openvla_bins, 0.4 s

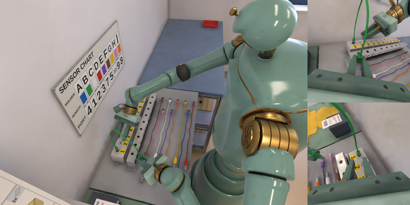R -153 163 862, -31 95 9, -88 -32 34, 24. L -53 240 775, -63 -14 76, 70 -54 47, 14. Base. Camera 836, -5 -69 -72

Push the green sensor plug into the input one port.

149 98 141 162 133 114 57 129 127 130 128 127 127 0 128 128 128
